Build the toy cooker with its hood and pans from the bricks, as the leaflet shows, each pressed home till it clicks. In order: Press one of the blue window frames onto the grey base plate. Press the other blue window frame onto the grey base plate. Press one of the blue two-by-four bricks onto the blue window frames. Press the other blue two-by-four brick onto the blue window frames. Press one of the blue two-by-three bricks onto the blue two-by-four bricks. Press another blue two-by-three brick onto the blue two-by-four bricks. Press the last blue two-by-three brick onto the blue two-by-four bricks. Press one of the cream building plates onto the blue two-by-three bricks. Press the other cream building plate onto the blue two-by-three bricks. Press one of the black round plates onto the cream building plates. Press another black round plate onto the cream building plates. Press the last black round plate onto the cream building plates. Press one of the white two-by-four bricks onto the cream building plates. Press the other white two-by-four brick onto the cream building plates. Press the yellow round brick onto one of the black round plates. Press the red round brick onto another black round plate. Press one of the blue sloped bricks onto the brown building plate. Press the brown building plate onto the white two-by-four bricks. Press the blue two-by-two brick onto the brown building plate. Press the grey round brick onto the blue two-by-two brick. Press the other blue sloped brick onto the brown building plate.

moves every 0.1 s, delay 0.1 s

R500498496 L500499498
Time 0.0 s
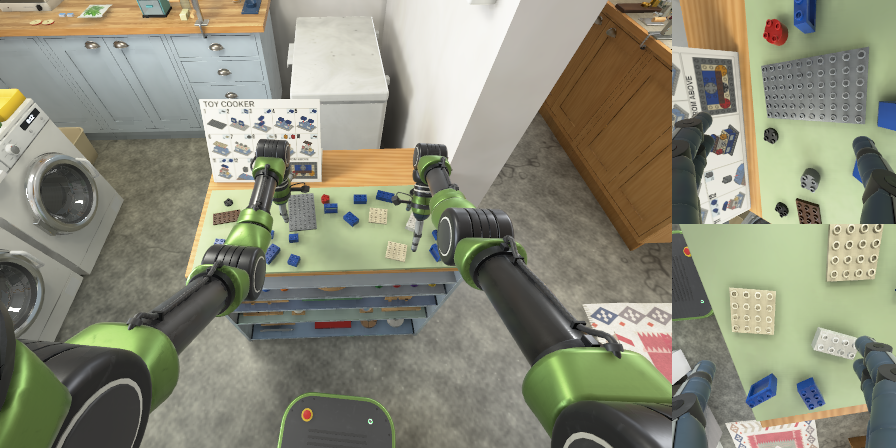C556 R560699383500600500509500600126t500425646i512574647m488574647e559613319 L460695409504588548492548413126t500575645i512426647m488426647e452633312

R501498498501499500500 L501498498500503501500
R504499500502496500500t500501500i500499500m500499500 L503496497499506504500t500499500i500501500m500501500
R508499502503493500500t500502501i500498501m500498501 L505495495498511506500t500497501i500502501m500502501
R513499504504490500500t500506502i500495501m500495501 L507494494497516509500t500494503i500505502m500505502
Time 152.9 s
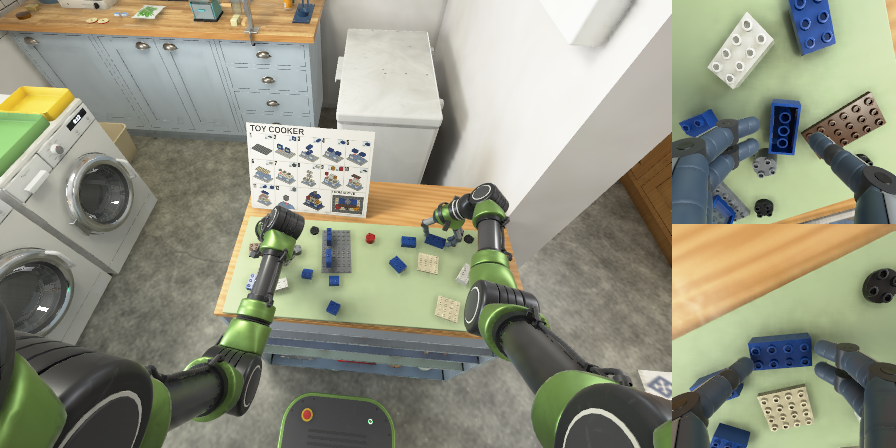C556 R583713382500600500591500460063t500459645i512539647m488539647e573637294 L455709365501600500418501557046t500532646i512469646m488469647e450655269

hold
R498499500
hold
hold
R501500498500499500500
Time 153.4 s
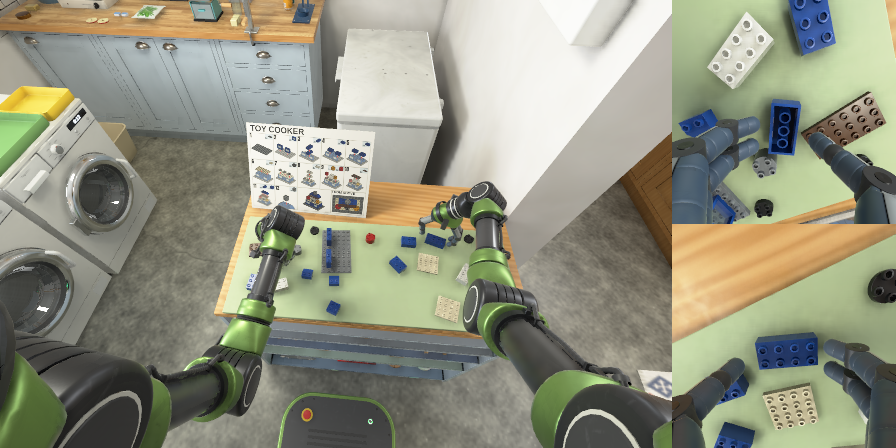C556 R582712383500600500591500460074t500454645i512545646m488545646e573637295 L455709364501600500418501557046t500532646i512469646m488469647e450655269

R503502498
R503504498
R502506498
R500508498
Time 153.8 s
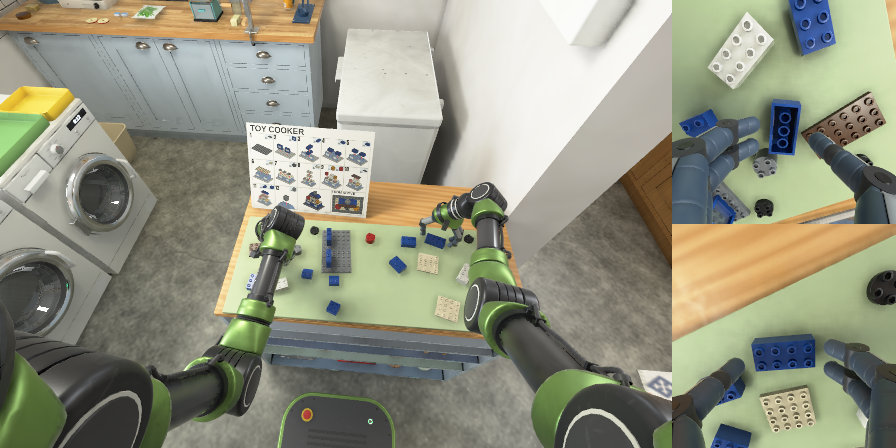C556 R583713383500600500592500460074t500454645i512545646m488545646e573637295 L455709365501600500418501557046t500532646i512469646m488469647e450655269

R499509498
R499508499500500500500
R499507499
R500504500
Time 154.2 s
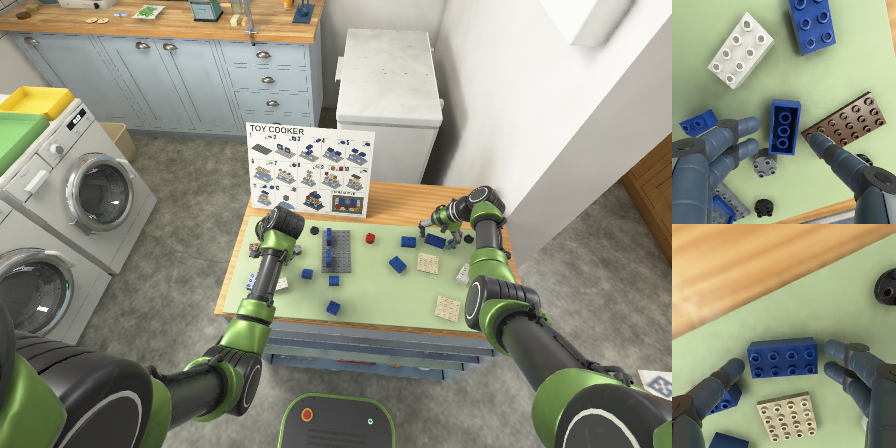C556 R583717382500600500592500460074t500454645i512545646m488545646e574636296 L455709365501600500418501557046t500532646i512469646m488469647e450655269

hold
R500500499
hold
hold
Rt500505500i500495500m500495500
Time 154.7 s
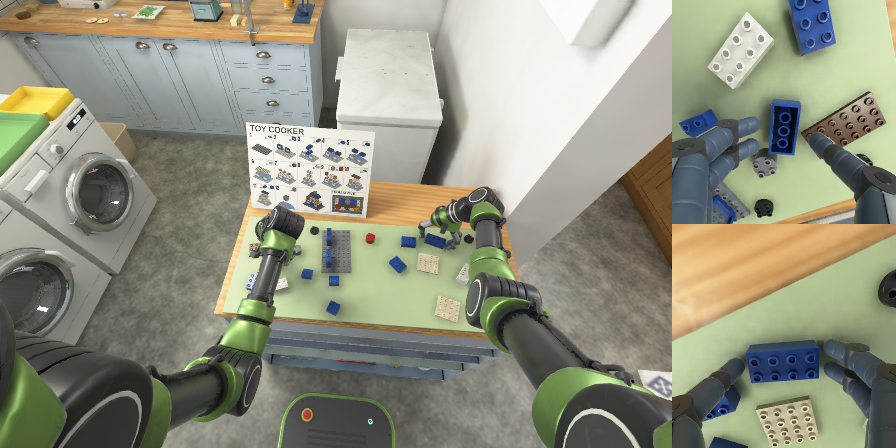C556 R583718382500600500592500460074t500454645i512545646m488545646e574635297 L455709365501600500418501557046t500532646i512469646m488469647e450655269

hold
Rt500505500i500495500m500495500
Rt500505500i500495500m500495500
Rt500505500i500495500m500495500
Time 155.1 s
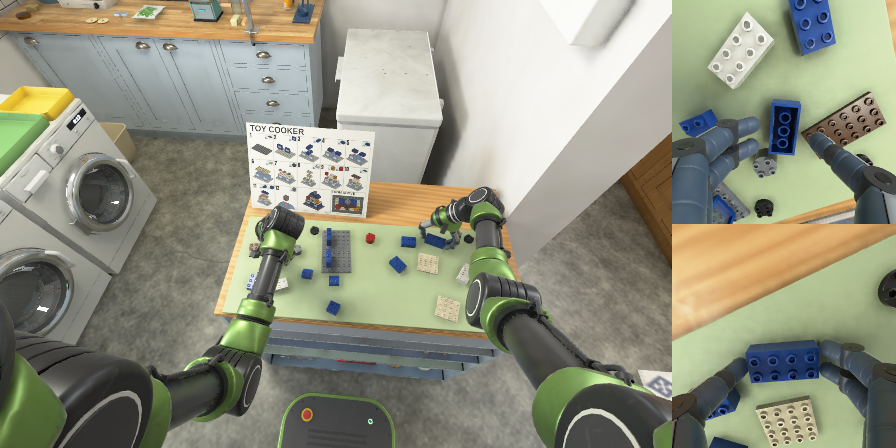C556 R583718382500600500592500460064t500459645i512540647m488540646e574635297 L455709365501600500418501557046t500532646i512469646m488469647e450655269

Rt500505500i500495500m500495500
Rt500505500i500495500m500495500
Rt500505500i500495500m500495500
Rt500505500i500495500m500495500
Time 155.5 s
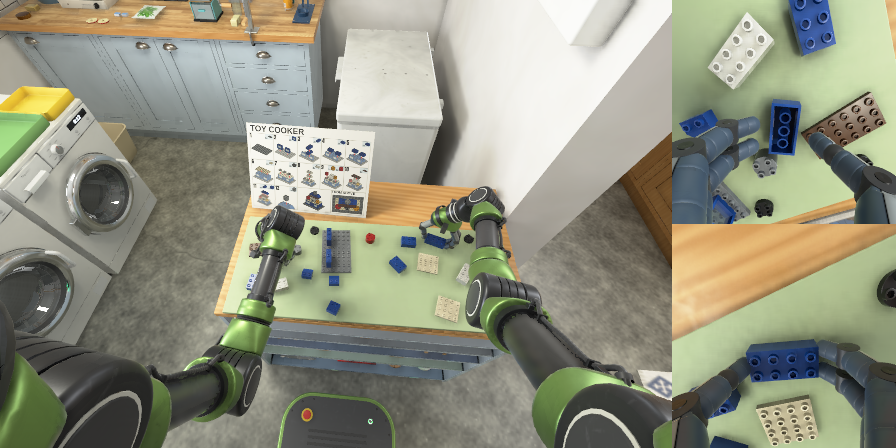C556 R583717383500600500592500460058t500462645i512537647m488537647e574635297 L455709365501600500418501557046t500532646i512469646m488469647e450655270

Rt500501500i500495500m500495500
Ri500495500
Rm500495500
Rt500501500i500495500m500495500
Rt500501500i500495500m500495500
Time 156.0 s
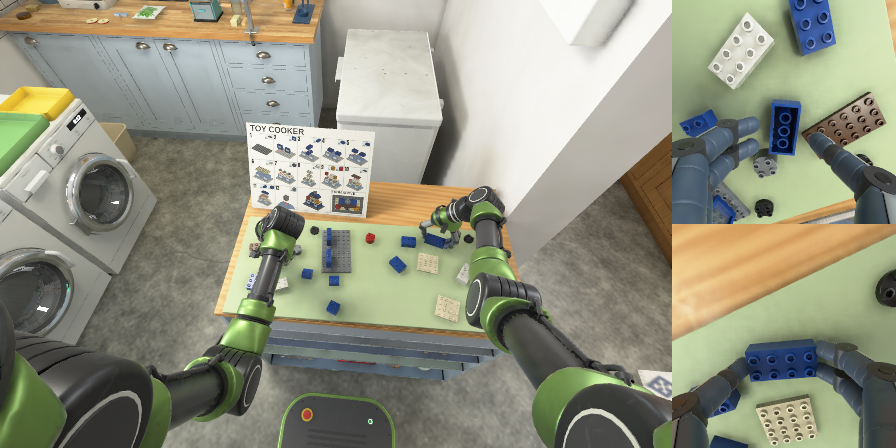C556 R583717383500600500592499460057t500461646i512535647m488535647e574635297 L455709365501600500418501557046t500532646i512469646m488469647e450655270

Rt500501500i500495500m500495500
R499499498t500501500i500494500m500494500
R499497498t500501500
R499495499t500501500i500494500m500494500
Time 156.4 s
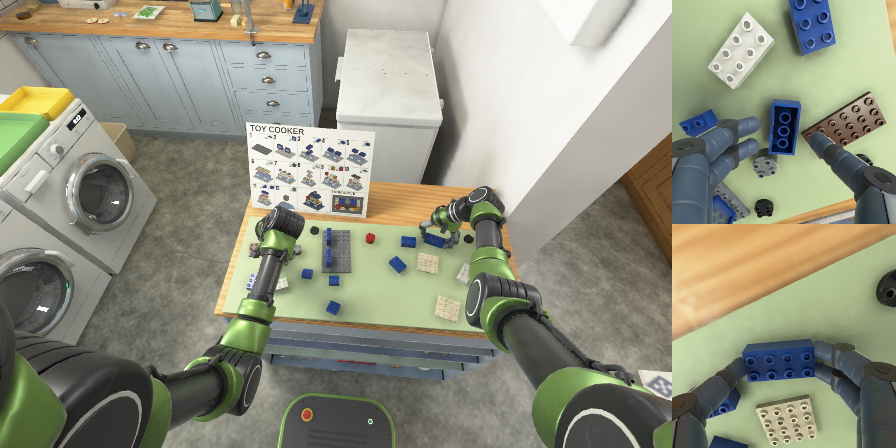C556 R583717383500600500592499460057t500458646i512533647m488533647e574635297 L455709365501600500418501557046t500532646i512469646m488469647e450655270

R499493499t500500499i500494500m500494500
R499494499i500493499m500493499
Rt500501500i500493499m500493499
Ri500493499m500493499
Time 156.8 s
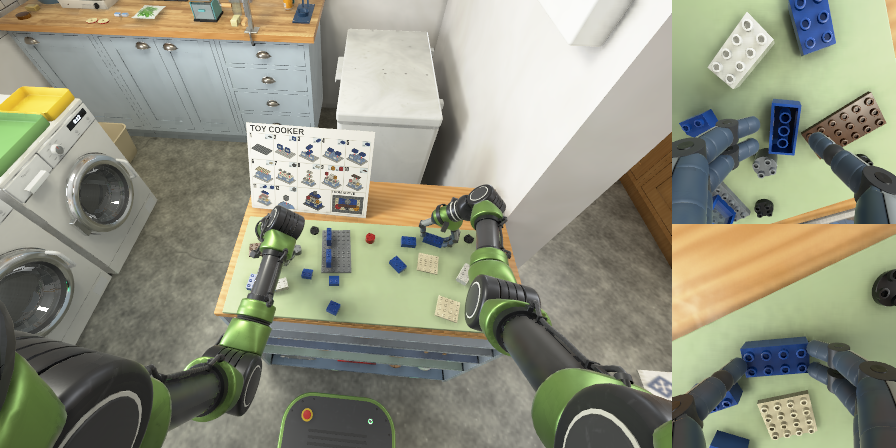C556 R583715383500600500592500460054t500457645i512528647m488528647e574636296 L455709365501600500418501557046t500532646i512469646m488469647e450655270

Rt500500501
Ri500495500m500495500
Rm500496500
R499501499i500495500m500496500
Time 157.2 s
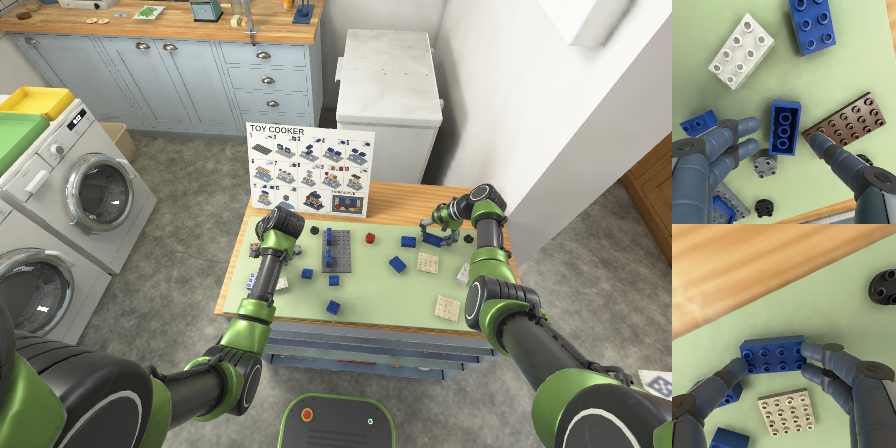C556 R583714383500600500592499460049t500456646i512523646m488523646e574636296 L455709365501600500418501557046t500532646i512469646m488469647e450655270

R498500499i500495500m500495500
R498499499i500495500
R499499499i500495500m500495500
Ri500495500m500495500
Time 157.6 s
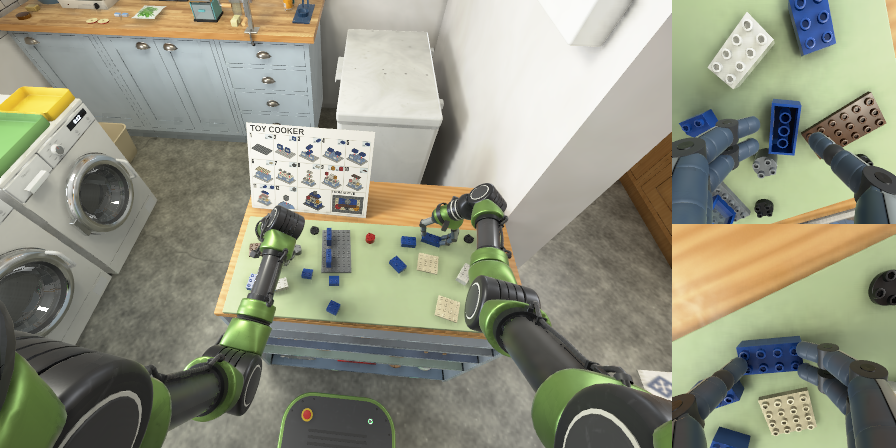C556 R583714383500600500592500460046t500456646i512519647m488519647e574636296 L455709365501600500418501557046t500532646i512469646m488469647e450655270

R500499499i500495500m500495500
Ri500495500m500495500
Ri500499500m500499500
Rt500504500i500497499m500497499
